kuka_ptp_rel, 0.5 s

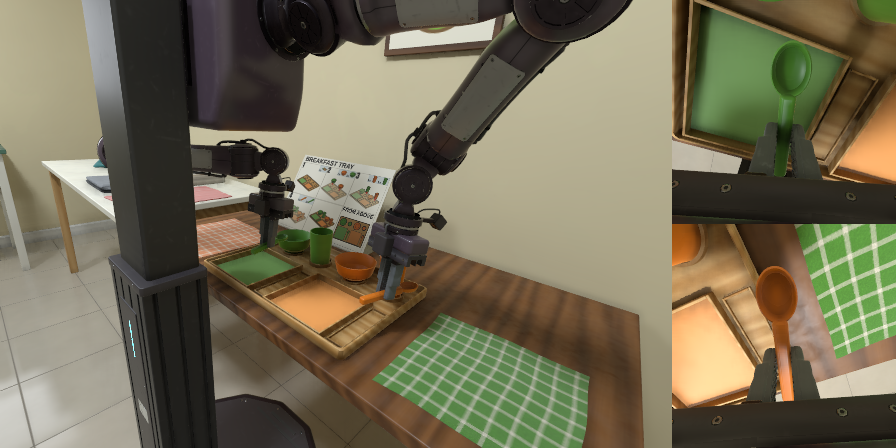R joints 35 92 -85 132 -54 -24 -41, 175 -321 106, -13 4 -99, -31 -95 0, 13. L joints -27 20 -45 126 2 -97 -120, 171 43 96, -13 -2 -99, 24 -97 -1, 13. Torso joints 843. Base. Camera -315 -597 415, 73 61 -31, 66 -75 7

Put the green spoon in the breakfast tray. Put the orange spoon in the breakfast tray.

R: PTP_REL {A1 -5.09, A2 -10.09, A3 -3.97, A4 -3.71, A5 4.09, A6 -10.12, A7 -11.93}
R: GRIP(0.0)
L: PTP_REL {A1 9.35, A2 -4.83, A3 -12.28, A4 -12.43, A5 -5.61, A6 1.55, A7 4.05}
L: GRIP(0.0)
